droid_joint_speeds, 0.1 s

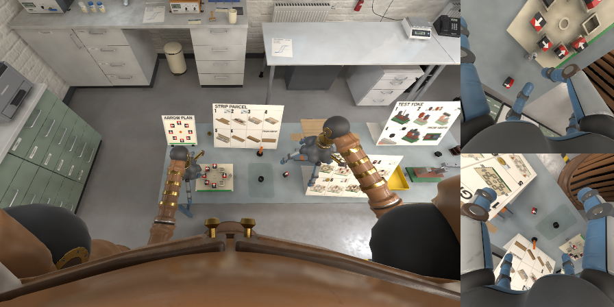R joints -83 -41 72 123 40 -104 -63, 461 -365 296, 0 0 -100, 0 100 0, 195, tips 0 -110 179, 109 0 179, 0 109 179, -109 0 179. L joints -12 -11 7 104 2 -93 97, 454 215 108, 0 0 -100, 4 -100 0, 30, tips 0 25 179, 144 0 159, 0 -25 179, -146 0 158. Torso joints 741. Base. Head 0 63. Camera 97 -2 1105, 45 0 -89, 0 -100 0

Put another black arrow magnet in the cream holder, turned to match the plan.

[0.00, 0.00, 0.00, 0.00, 0.00, 0.00, 0.00, 0.00, 0.000, 0.000, 0.000, 0.000, 0.000, 0.000, 0.000, 0.000, 0.000, 0.000, 0.000, 0.000, 0.20, 0.04, 0.28, -0.05, 0.06, -0.01, -0.45, 0.83, 0.000, 0.000, 0.000, 0.009, 0.000, -0.003, 0.000, 0.000, 0.000, 0.000, 0.000, 0.000, 0.000, 0.000, 0.000, 0.00, 0.00, 0.00]
